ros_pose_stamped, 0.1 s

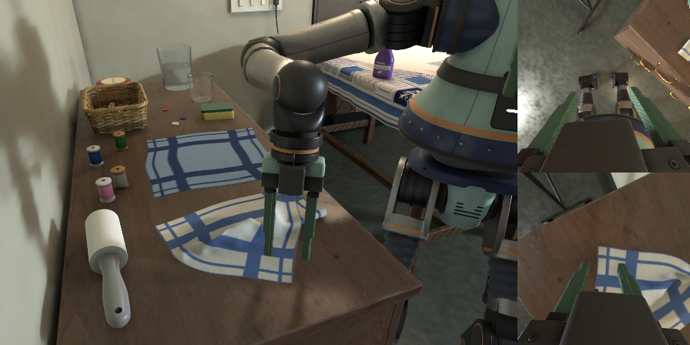R 510 -303 36, 21 3 -98, 25 -97 2, 42. L 344 -18 257, 0 0 -100, 0 -100 0, 80. Camera 900 -176 398, -80 -35 -50, -40 92 -1
right_pose: {position: {x: 0.5100, y: -0.3031, z: 0.0363}, orientation: {x: -0.986, y: -0.127, z: -0.108, w: 0.003}}
right_gripper: {position: 0.0422}
left_pose: {position: {x: 0.3443, y: -0.0184, z: 0.2569}, orientation: {x: 1.000, y: 0.001, z: 0.000, w: 0.000}}
left_gripper: {position: 0.0800}

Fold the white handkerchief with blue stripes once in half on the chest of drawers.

right_pose: {position: {x: 0.5122, y: -0.3026, z: 0.0293}, orientation: {x: -0.986, y: -0.127, z: -0.108, w: 0.003}}
left_pose: {position: {x: 0.3442, y: -0.0185, z: 0.2569}, orientation: {x: 1.000, y: 0.001, z: 0.000, w: 0.000}}
